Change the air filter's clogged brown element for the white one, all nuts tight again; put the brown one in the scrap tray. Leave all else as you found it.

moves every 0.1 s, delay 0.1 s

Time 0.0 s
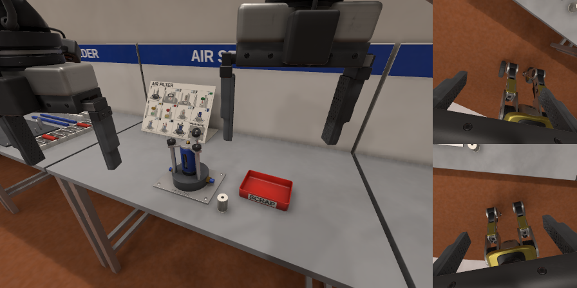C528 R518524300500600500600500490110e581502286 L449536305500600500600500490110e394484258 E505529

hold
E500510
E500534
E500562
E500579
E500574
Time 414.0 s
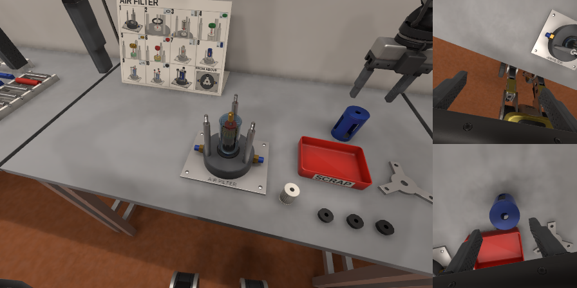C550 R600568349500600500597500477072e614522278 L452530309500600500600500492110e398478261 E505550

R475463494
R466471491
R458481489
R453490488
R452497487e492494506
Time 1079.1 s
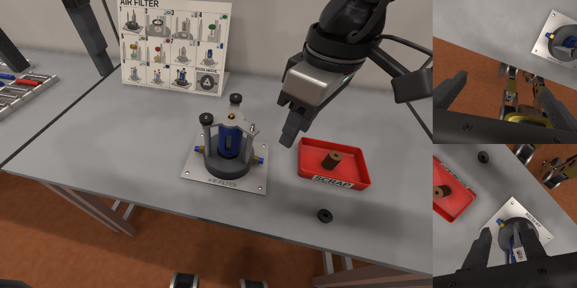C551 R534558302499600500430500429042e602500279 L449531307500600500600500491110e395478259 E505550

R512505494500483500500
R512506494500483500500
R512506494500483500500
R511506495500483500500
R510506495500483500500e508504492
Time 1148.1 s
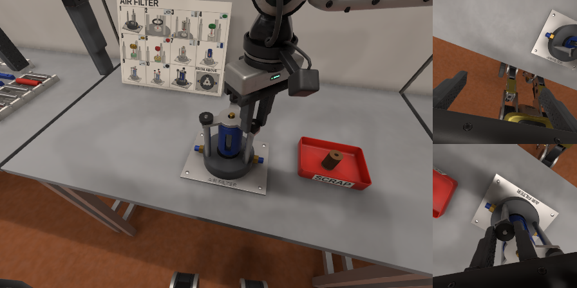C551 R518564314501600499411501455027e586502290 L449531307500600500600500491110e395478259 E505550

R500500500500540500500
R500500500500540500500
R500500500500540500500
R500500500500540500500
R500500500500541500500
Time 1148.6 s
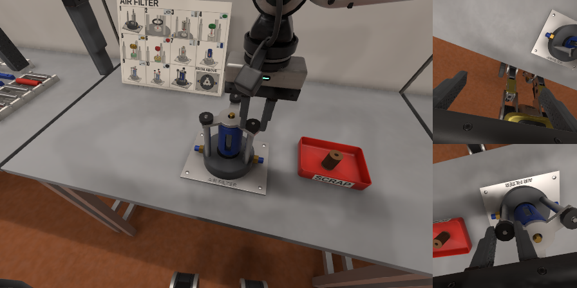C551 R518564314500600499404501528027e585498289 L449531307500600500600500491110e395478259 E505550

R500500500500541500500
R500500500500540500500
R500500500500540500500
R500500500500540500500
R500500500500540500500
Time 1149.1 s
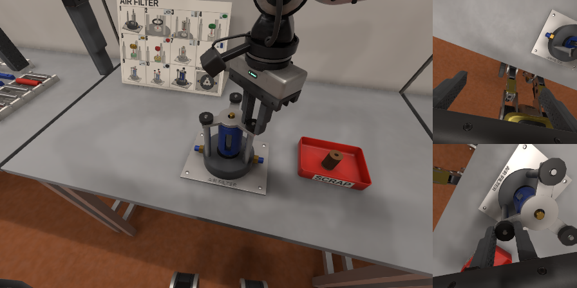C551 R518564314499600499449501586027e584494287 L449531307500600500600500491110e395478259 E505550

R500500500500536500500
R500500500500530500500
R500500500500525500500
R500500500500523500500
R499501499500523500500
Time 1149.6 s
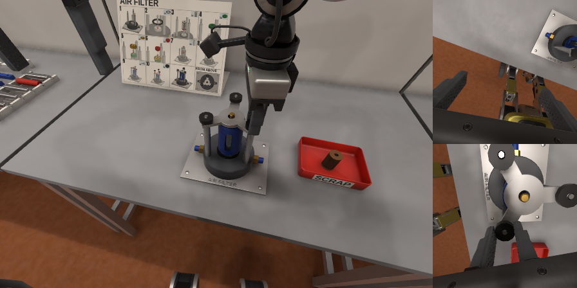C551 R518564314499600499508501600027e582490286 L449531307500600500600500491110e395478259 E505550

R500500500500519500500
R500500500500510500500
hold
hold
R500500500500500499516e494493497
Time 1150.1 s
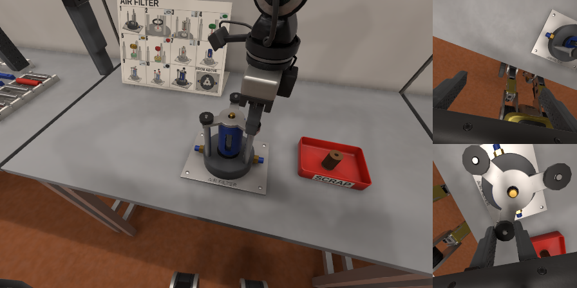C551 R518564314499600500534501594027e577482281 L449531307500600500600500491110e396478259 E505550

hold
R500500500500500500500
hold
hold
hold
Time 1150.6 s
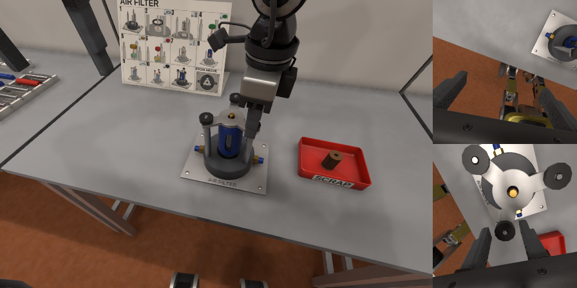C551 R518564314499600500534501594043e576480281 L449531307500600500600500491110e395478259 E505550

hold
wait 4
R500500500500479500495
R500500500500458500500
R500500500501450500500
R500500500501450500500
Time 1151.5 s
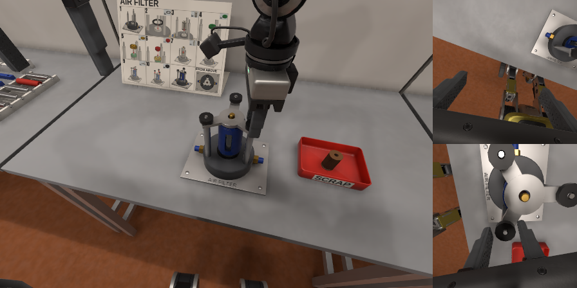C551 R518564314499600499505501600038e578483282 L449531307500600500600500491110e395478259 E505550

R500500500500450500500
R500501500500450500500
R500501500501450500500
R500500500501449500500
R500500500500449500500e505511504
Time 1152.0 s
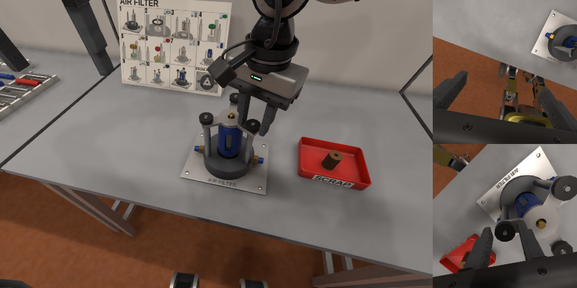C551 R518564314499600500417499556038e582491286 L449531307500600500600500491110e395478259 E505550

R501500501500450500500
R500500500500450501500
R500500500500450501500
R500500500501449500500
R499500500501449500500e502507503
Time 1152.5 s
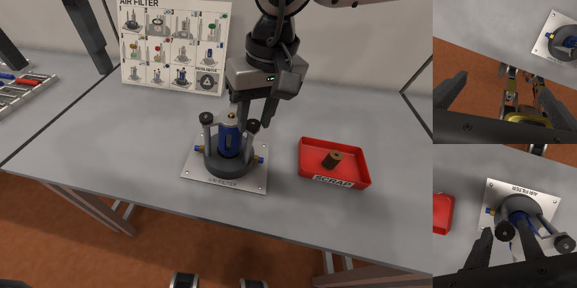C550 R521564316499600499406499466038e588497291 L452530309500600500600500492110e398478261 E505550

R500500500500450500500
R500500500500450500500
R500501500501450500500
R500500500501449500500
R500500500500449500500
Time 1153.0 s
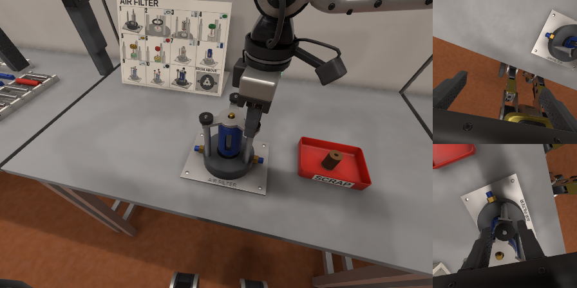C551 R518564314499600500463500407038e586502290 L449531307500600500600500491110e395478259 E505550

R500500500500450500500e501507502
R500500500500450500500
R500500500500450500500
R500500501500450501500
R500501500501449501500e501506501
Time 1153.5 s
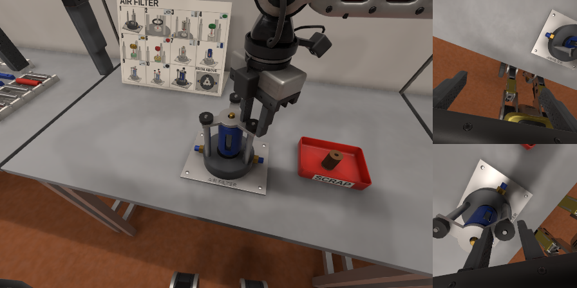C551 R518564314499600500561500421038e587507292 L449531307500600500600500491110e395478259 E505550

R500500499501449500500
R500500499500450500500
R500501500500450500500
R500501501501450500500
R500500500501449500500e500505502
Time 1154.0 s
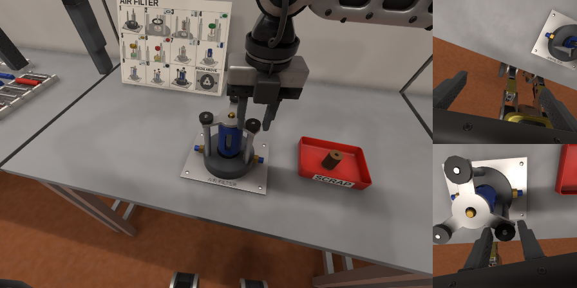C550 R521564316499600500600501502038e590511295 L452530309500600500600500492110e398478261 E505550

R500500500500453500500
R500501500500470500500
hold
hold
hold
